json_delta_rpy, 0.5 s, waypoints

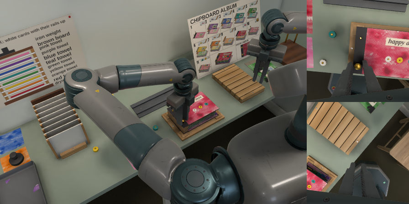R 492 -252 166, -1 1 -100, -74 -67 0, 16. L 481 86 76, 0 0 -100, 43 -90 0, 26. Camera -182 380 966, 66 -18 -73, -33 -94 -7

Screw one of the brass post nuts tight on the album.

{"right": {"position": {"x": 0.0, "y": 0.1, "z": 0.0}}, "left": {"position": {"x": 0.4, "y": 0.6, "z": -0.1}, "rotation": {"roll": -0.1, "pitch": -0.2, "yaw": 70.6}}}
